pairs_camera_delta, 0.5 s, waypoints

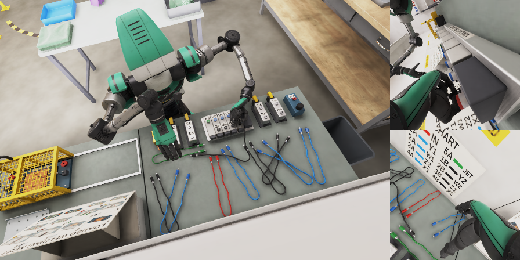R -88 56 770, 9 45 89, 41 80 -45, 96, tips 15 -12 123, 21 106 124, 4 106 125, -13 107 122, -28 104 102. L 251 -34 1020, 22 96 -19, 98 -22 1, 2, tips 17 -35 106, 18 -58 107, 7 -45 63, -10 -43 56, -22 -42 51. Base. Camera 992, -9 -45 -89

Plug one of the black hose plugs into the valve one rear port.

R: position x=+2 y=+1 z=+0 rotation rx=+0.0 ry=+0.0 rz=+0.0 | L: position x=+1 y=+3 z=+10 rotation rx=-0.2 ry=+0.3 rz=-0.1 grip=-2 thumb thumb_x=+3 thumb_y=-15 thumb_z=-8 index index_x=+3 index_y=+15 index_z=-9 middle middle_x=+0 middle_y=+1 middle_z=+1 ring ring_x=-1 ring_y=+0 ring_z=+0 little little_x=+1 little_y=+1 little_z=+1
